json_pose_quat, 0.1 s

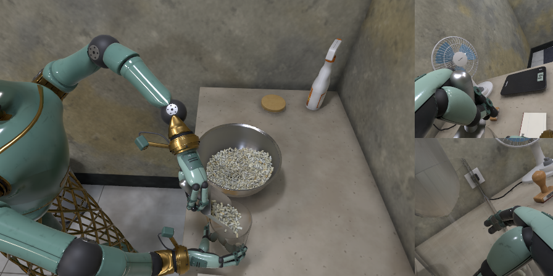R 561 -103 66, 58 79 -20, 81 -59 1, 81, tips 13 -18 99, 18 89 103, 3 88 106. L 478 -120 248, -1 -42 -91, -62 71 -33, 0, tips 12 -44 100, 17 -33 102, 4 -40 104. Camera 522 -409 771, -3 68 -73, 100 5 0
{"right": {"position": [0.561, -0.103, 0.066], "rotation": [0.284, -0.690, -0.351, -0.566], "gripper": 0.081, "thumb": [0.013, -0.018, 0.099], "index": [0.018, 0.089, 0.103], "middle": [0.003, 0.088, 0.106]}, "left": {"position": [0.478, -0.120, 0.248], "rotation": [0.073, 0.319, -0.923, 0.202], "gripper": 0.000, "thumb": [0.012, -0.044, 0.100], "index": [0.017, -0.033, 0.102], "middle": [0.004, -0.040, 0.104]}}

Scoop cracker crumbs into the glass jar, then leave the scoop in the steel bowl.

{"right": {"position": [0.560, -0.104, 0.065], "rotation": [0.284, -0.691, -0.351, -0.565], "gripper": 0.079, "thumb": [0.012, -0.012, 0.101], "index": [0.018, 0.077, 0.106], "middle": [0.004, 0.076, 0.106]}, "left": {"position": [0.478, -0.119, 0.247], "rotation": [0.072, 0.319, -0.923, 0.202], "thumb": [0.022, -0.067, 0.085], "index": [0.014, -0.016, 0.090], "middle": [0.004, -0.031, 0.099]}}
